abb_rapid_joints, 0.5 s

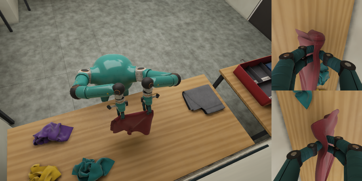R joints 156 39 -69 74 99 -103 -120, 534 40 1088, 37 7 -93, -91 -19 -37, 3, tips 0 5 142, 12 25 145, -12 25 145. L joints 158 76 -76 100 106 -109 -109, 500 212 1088, 36 8 -93, 91 19 37, 2, tips 0 9 143, 12 -10 145, -12 -9 145. Torso joints 278. Base. Camera 998 -8 2130, -54 13 -83, 11 99 8
T_ROB_R: MoveAbsJ [155.7,38.7,-69.2,74.1,99.0,-103.4,-119.7], vmax, fine, tool0;
T_ROB_R: g_MoveTo 2.8;
T_ROB_R: Set_thumb [0.0,4.8,142.1];
T_ROB_R: Set_index [11.5,24.8,145.2];
T_ROB_R: Set_middle [-11.5,24.6,145.4];
T_ROB_L: MoveAbsJ [158.4,76.3,-76.1,100.4,105.9,-109.3,-109.1], vmax, fine, tool0;
T_ROB_L: g_MoveTo 2.0;
T_ROB_L: Set_thumb [0.0,9.3,142.9];
T_ROB_L: Set_index [11.5,-10.1,145.3];
T_ROB_L: Set_middle [-11.5,-9.5,145.1];
Set_torso [278.0];
Set_base [0.0,0.0,0.0];

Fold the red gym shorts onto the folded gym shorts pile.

T_ROB_R: g_MoveTo 0.0;
T_ROB_R: Set_thumb [0.0,25.2,127.5];
T_ROB_R: Set_index [11.5,5.8,139.2];
T_ROB_R: Set_middle [-11.5,5.1,139.4];
T_ROB_L: MoveAbsJ [158.5,76.3,-76.1,100.4,105.9,-109.4,-109.1], vmax, fine, tool0;
T_ROB_L: g_MoveTo 0.0;
T_ROB_L: Set_thumb [0.0,-12.6,130.6];
T_ROB_L: Set_index [11.5,9.6,135.6];
T_ROB_L: Set_middle [-11.5,8.5,136.0];
Set_base [-16.8,53.8,0.9];
